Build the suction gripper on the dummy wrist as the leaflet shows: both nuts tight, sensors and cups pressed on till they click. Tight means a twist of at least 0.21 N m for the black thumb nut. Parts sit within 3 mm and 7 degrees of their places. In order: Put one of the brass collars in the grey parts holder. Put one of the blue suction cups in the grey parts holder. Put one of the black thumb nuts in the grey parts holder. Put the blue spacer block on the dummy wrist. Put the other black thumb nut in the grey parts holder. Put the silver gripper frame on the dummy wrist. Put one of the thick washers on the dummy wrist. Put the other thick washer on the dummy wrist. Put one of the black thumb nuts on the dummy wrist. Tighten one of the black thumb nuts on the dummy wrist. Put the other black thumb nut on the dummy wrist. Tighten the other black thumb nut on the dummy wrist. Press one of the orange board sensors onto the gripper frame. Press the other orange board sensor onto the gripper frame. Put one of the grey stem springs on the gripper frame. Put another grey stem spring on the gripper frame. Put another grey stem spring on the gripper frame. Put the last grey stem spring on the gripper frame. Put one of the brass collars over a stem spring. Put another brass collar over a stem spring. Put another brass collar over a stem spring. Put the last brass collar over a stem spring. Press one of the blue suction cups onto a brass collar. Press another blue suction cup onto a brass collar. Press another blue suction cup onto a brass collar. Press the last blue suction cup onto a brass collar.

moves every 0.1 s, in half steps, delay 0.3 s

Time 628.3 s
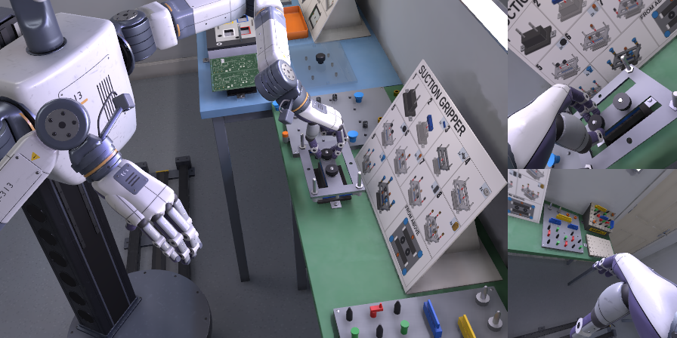C540 R449657401500600500589500454096t515488623i521606624m504606625r487607622l472604602e367648371 L522714514499600501401499512019t519469624i525434626m505437624r490460562l479461556e488649599

L493500495499584502500t491474489r500499497l500499498
Re499500502 L493500495499580502500t489475490m502508497e499492502
L495500497499576502500t487476490i498519494l500499499
L496500499499560502500t486476490i499518494m501509496r499499499l500499499
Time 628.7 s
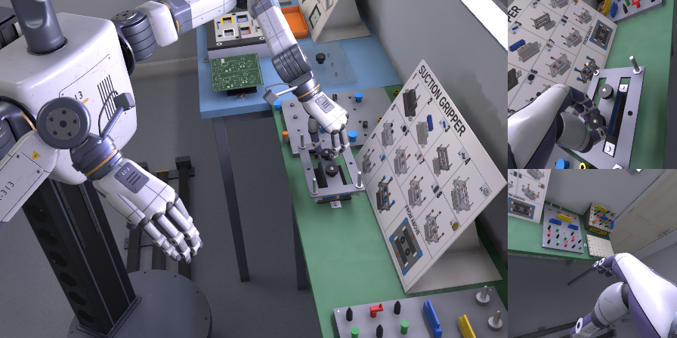C540 R449657401500600500589500454096t515488623i521606624m504606625r487607622l472604602e367648371 L523714515500600501430499572017t524469624i524433626m504439624r491460559l479460553e481647609

L496500499t484477490i499517494
L494500501500512500500t482477490m501508496r499499499
Lt482478491i498513496m501509496r500498499
hold
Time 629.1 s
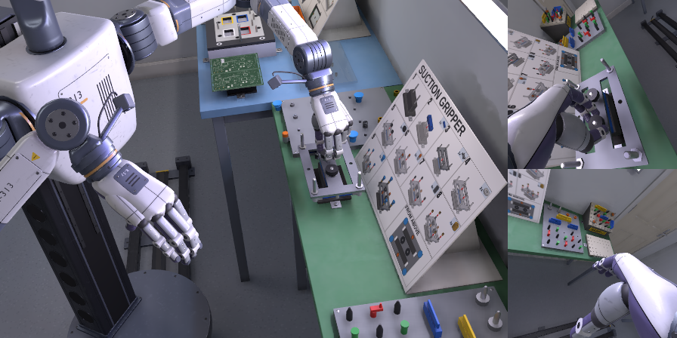C540 R449657401500600500589500454096t515488623i521606624m504606625r487607622l472604602e367648371 L523714514500600500471500596017t526469623i523434626m505438624r490459557l478459552e481647609

L499500502502510501500t483477490m501511495
L499500502502536501500
L500500500502564501500
L500500500501580503500
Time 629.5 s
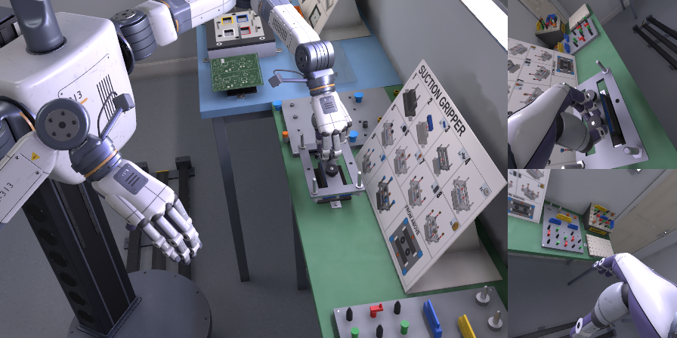C540 R449657401500600500589500454096t515488623i521606624m504606625r487607622l472604602e367648371 L522714514501600500475501597016t524468623i525436625m505436625r490457556l478458551e481647609

L500500500499580502500
L506498502498552499500t483480491i498509497m501514494
Lt495479492i497510497m500515495
hold
